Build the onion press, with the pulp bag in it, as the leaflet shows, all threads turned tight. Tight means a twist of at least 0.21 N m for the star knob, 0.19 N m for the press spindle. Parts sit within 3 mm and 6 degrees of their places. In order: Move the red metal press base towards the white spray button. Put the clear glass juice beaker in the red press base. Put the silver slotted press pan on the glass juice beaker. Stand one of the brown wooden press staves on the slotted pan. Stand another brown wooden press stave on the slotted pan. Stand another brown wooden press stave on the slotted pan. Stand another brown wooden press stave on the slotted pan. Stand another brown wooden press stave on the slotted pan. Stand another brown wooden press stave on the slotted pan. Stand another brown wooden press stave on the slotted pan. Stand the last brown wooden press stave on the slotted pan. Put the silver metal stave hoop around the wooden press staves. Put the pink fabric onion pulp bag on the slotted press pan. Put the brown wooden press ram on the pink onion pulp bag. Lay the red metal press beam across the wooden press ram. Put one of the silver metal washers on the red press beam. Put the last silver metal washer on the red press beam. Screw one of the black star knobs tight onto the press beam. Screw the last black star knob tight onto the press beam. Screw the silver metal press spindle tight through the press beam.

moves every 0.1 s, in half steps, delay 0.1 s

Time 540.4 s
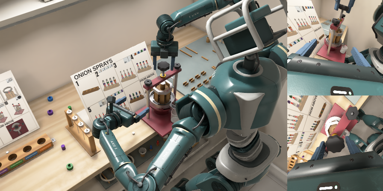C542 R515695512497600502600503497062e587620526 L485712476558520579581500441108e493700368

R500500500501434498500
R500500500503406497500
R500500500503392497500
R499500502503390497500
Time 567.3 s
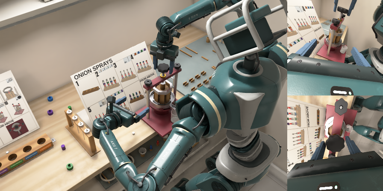C542 R515697512497600503593503464062e586622530 L485712476558520579581500441108e493700368

R500500500501398498500e495520535
R502500501503392497500
R501500498503390497500
R500500500503390497500
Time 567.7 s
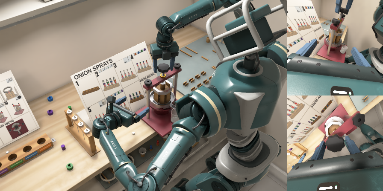C542 R515697512498600502592501540062e584627537 L485712476558520579581500441108e493700368

R500500500503390497500
R500500500503390497500
R500500500501392498500
R499502502501390498500e494526521
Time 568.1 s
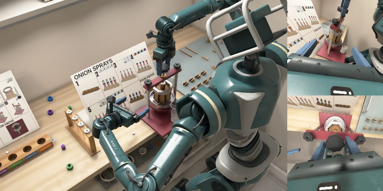C542 R514696512498600502536499593062e582634544 L485712476558520579581500441108e493700368

R499502502503390497500
R500500500503390497500
R500498500501390498500
R500500500501390498500
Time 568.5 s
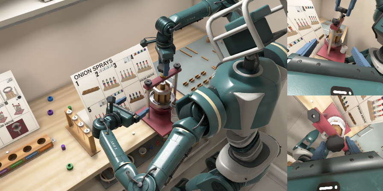C542 R514697512498600502457498590062e581640548 L485712476558520579581500441108e493700368

R501500498503392497500
R501502498503390497500
R500500500503390497500e492520509
R500500500503390497500
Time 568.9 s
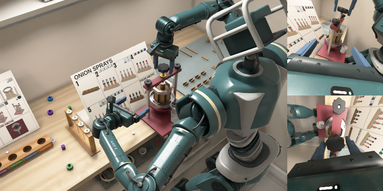C542 R514697511499600502405498533062e579646551 L485712476558520579581500441108e493700368

R500500500503390497500
R500502500503388497500
R500500500501390498500
R498500499501390498500
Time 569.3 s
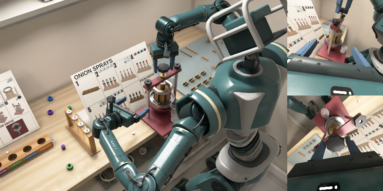C542 R515697511498600502411499454062e577651553 L485712476558520579581500441108e493700368

R500500500503390497500e495516503
R500500500503390497500
R500500500503392497500
R500502500503390497500
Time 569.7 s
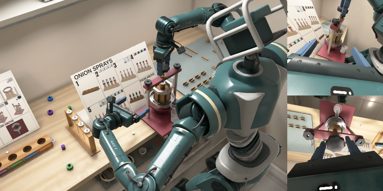C542 R515697512498600503471502404062e576655554 L485712476558520579581500441108e493700368

R500502500503406497500
R500500500501432498500
R500500500500462500500
R500500500
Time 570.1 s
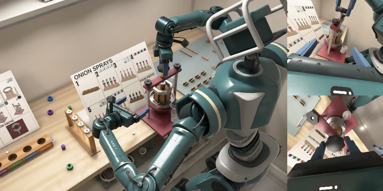C542 R515697512498600502522503403062e575658554 L485712476558520579581500441108e493700368

hold
hold
R500500500500500500495
hold
R500500500500500500495
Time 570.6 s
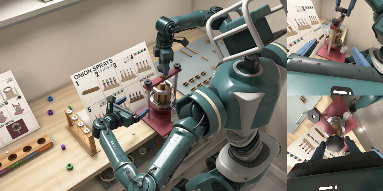C542 R515697512498600502524503403057e575658554 L485712476558520579581500441108e493700368

R500500500500500500495
R500500500500500500495
R500500500500500500495
R500500500500500500495
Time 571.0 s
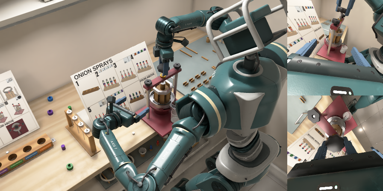C542 R515697512498600502524503403050e575658554 L485712476558520579581500441108e493700368

hold
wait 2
R500500500500516500500
R500500500500536500500
R500500500499566502500
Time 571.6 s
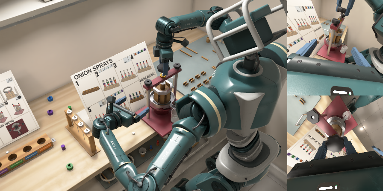C542 R515697512498600502512503401049e575657554 L485712476558520579581500441108e493700368

R500500500499590502500e508478496
R500500500499602502500
R500500500499608502500
R500500500499606502500
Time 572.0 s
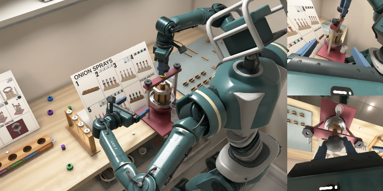C542 R515697511498600503445501417049e576653553 L485712476558520579581500441108e493700368

R500498500499608502500
R500498500499608502500
R500498500499602502500
R500498500499578502500
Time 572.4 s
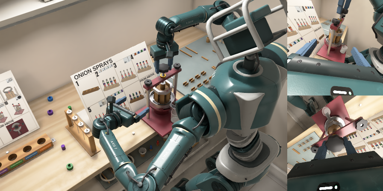C542 R515697511498600503402499479049e578650552 L485712476558520579581500441108e493700368

R500500500499550502500
R500498500500526500500e504488495
hold
hold
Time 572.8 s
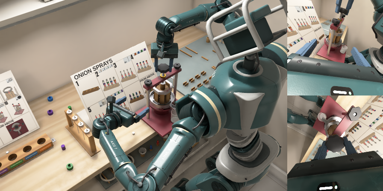C542 R514697511498600503400498502049e578648552 L485712476558520579581500441108e492700368

hold
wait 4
R500498500498516499500
R500498500498536499500
R500498500499566502500
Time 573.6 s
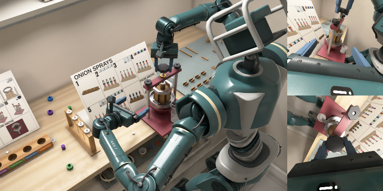C542 R514697511498600502401498514049e579647551 L485712476558520579581500441108e493700368

R500498500499590502500
R500498500497602500500
R500498500497608503500e510470485
R500496500497608503500
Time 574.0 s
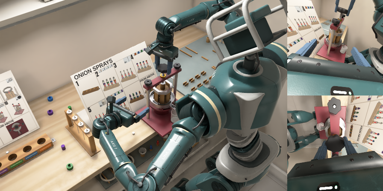C542 R514697512498600502434497575050e580642549 L485712476558520579581500441108e493700368

R500496500497606503500
R500496500497606503500
R500496500497602503500
R500496500499578502500e507474482
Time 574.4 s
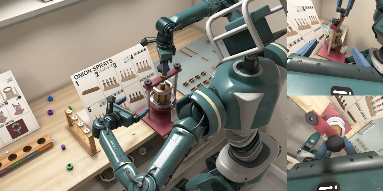C542 R514697512498600502505498600049e582637546 L485712476558520579581500441108e492700368

R500496500499552502500
R500496500499526502500
hold
hold
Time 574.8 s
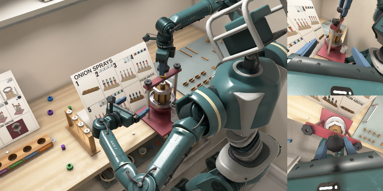C542 R514697512498600502528499596049e582635544 L485712476558520579581500441108e492700368

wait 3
R500494500
hold
hold
R500494500500516500500
R500494500499536502500
R500496500499568502500
R500496500499594502500
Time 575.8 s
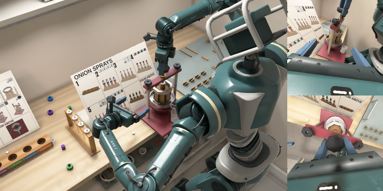C542 R514697512498600502544499590050e583633543 L485712476558520579581500441108e493700368

R500494500497606503500
R500496500497612503495
R502498501499614502495e509466461
R501498498499612502500
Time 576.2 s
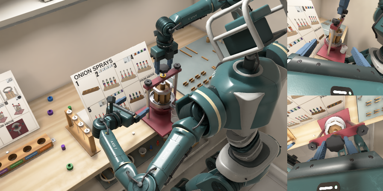C542 R514697512497600502588502547053e584629539 L485712476558520579581500441108e493700368

R501500498497610503495
R500500500497606503495
R500500500497582500500
R500500500499556502500
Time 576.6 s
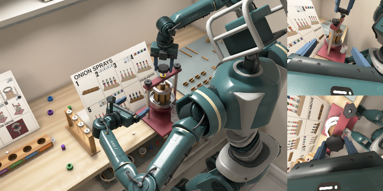C542 R515697512498600503593503464053e586622530 L485712476558520579581500441108e492700368

R500500500499530502500
hold
R500500500500502500495
R500500500500500500500
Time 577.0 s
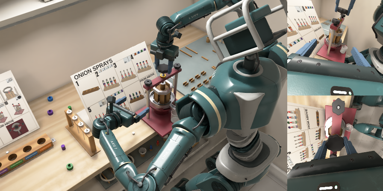C542 R515697512497600502585504448050e586621529 L485712476558520579581500441108e492700368

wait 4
R500502500
R500504500
hold
hold
R500506500500500500514
R500506500500500500513
hold
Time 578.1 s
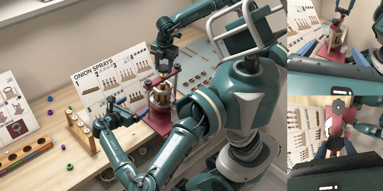C542 R515697512497600502585504448059e586622529 L485712476558520579581500441108e493700368

hold
R500500500500492500500
R500500500500476500500
R500502500501450498500
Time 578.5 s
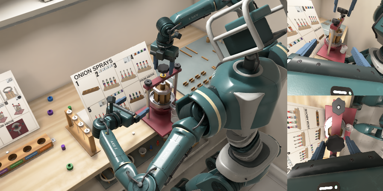C542 R515697512497600502587504451062e586622530 L485712476558520579581500441108e493700368

R500502500503418497500
R499500502503400497500
R500498500501392498500
R500500500501390498500e495524532
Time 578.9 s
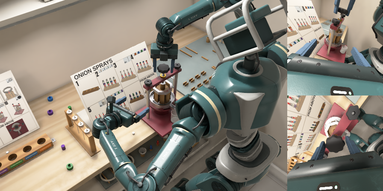C542 R515698512498600502599502510062e584627537 L485712476558520579581500441108e493700368

R500500500503388497500
R500500500503392497500
R500500500503392497500
R500500500501390498500
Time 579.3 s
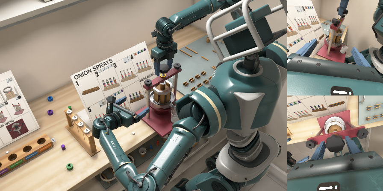C542 R514697512498600502562500578062e583633543 L485712476558520579581500441108e493700368

R498500499501390498500
R500500500503390497500
R500500500503390497500e493524515
R500500500503390497500
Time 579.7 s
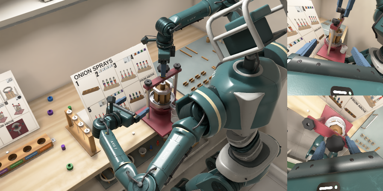C542 R514697512498600502497498600062e581638547 L485712476558520579581500441108e493700368

R500500500501390498500
R500500500501388498500
R500502500503390497500
R500502500503390497500
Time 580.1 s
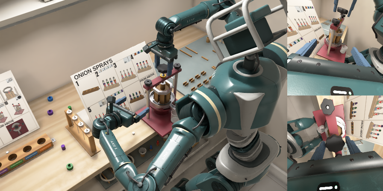C542 R514697512498600502419498559062e579645551 L485712476558520579581500441108e493700368

R500500500503390497500e494520508
R500500500503390497500
R501500498503390497500
R501502498503390497500
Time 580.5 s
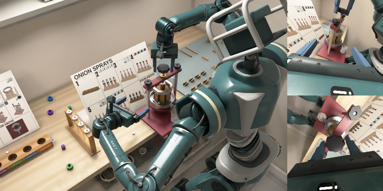C542 R515698511499600503401499483062e577650552 L485712476558520579581500441108e493700368

R500500500501390498500
R500500500501390498500
R500500500503390497500e495514503
R500500500503390497500
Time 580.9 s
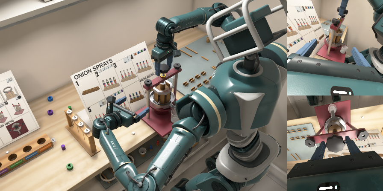C542 R515698511498600502444501417062e576655554 L485712476558520579581500441108e493700368

R498500499503390497500
R499500502501406498500
R500500500501434498500
R500500500501462498500
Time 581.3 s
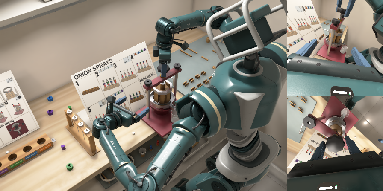C542 R515698512498600502512502401062e575658554 L485712476558520579581500441108e493700368

R500500500503484500500
hold
R500500500500500500500
R500500500500500500495
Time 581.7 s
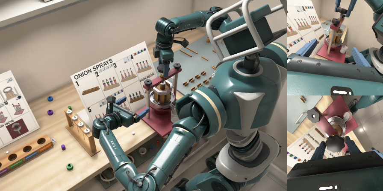C542 R515698512498600503524504403062e575658554 L485712476558520579581500441108e493700368

hold
R500500500500500500495
hold
R500500500500502500495
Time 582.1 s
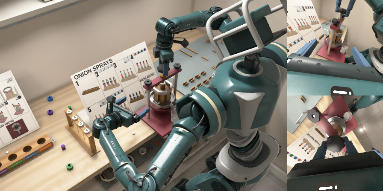C542 R515698512498600503524504403052e575658554 L485712476558520579581500441108e493700368

hold
R500500500500500500495
hold
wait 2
R500500500499516502500
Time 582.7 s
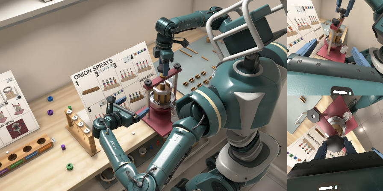C542 R515698512498600503524504403049e575658554 L485712476558520579581500441108e493700368

R500500500499536502500
R502500501499572502500
R502500501499602502500
R502502501497616503495e508476496
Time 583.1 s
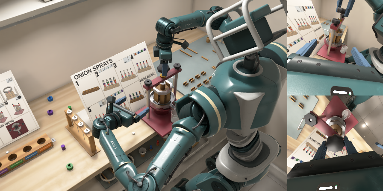C542 R515698511498600503491503400053e575656554 L485712476558520579581500441108e492700368

R500502500497616503500
R500502500497590503500
R499502502499558502495
R499500502499530502495
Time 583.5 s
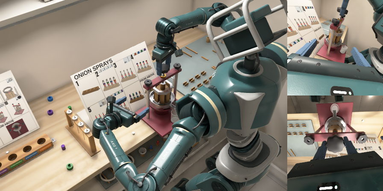C542 R515698511498600503430501429053e577653553 L485712476558520579581500441108e493700368

hold
hold
hold
hold
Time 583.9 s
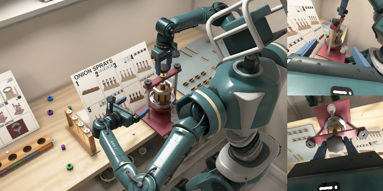C542 R515698511498600503425500434053e577653553 L485712476558520579581500441108e493700368

R500500500500504500515
hold
R500500500
hold
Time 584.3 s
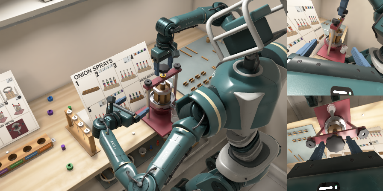C542 R515698511498600503424501435068e577653553 L485712476558520579581500441108e492700368

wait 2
R501482498 L501500496
R501462498500500500506 L503498490
R507450501 L504496483e514500489
R516448503500502500509 L505496478
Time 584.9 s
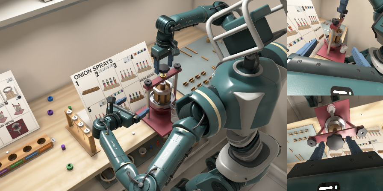C542 R515693511498600503424500435074e577650552 L486711475558520579581500441108e494700367

R531452507498506499500 L506494477
R544458510498512499505 L506494474
R561470514498516499500 L506494474
R573476518498518499505e563474531 L506494474
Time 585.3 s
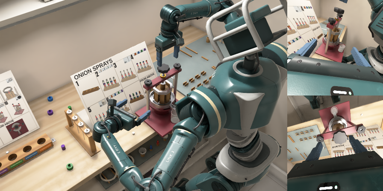C542 R522683513499600502420500440084e584646555 L487710469558520579581500441108e499702364

R578484522497520497500 L506494474
R578488525497520497503 L506494471
R577494529497520497500e572496532 L507494472
R576498533498522499504 L506494474
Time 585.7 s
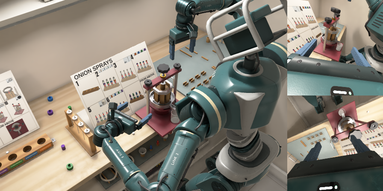C542 R538680518500600501413500451092e599643563 L488709463557520579581500441108e505703362

R575504535500522497500 L507494472
R571506537500522497500 L506492474
R566506536500522500500 L505494475e522510495
R560506531500520500504 L505494478
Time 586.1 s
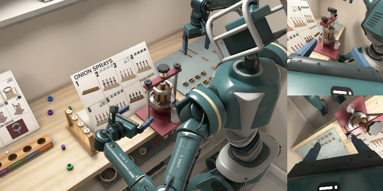C542 R554681525500600500406500466096e615645569 L489708458557520579581500441108e510705360

R551506526501514498500 L504496483
R542506521500510497500 L503498487
R524502512 L501498493
R509500505500502500500
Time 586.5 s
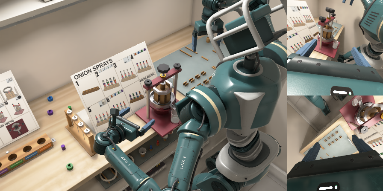C542 R564682530500600500403500476100e624647571 L490707454557520579581500441108e512706359

hold
hold
hold
hold
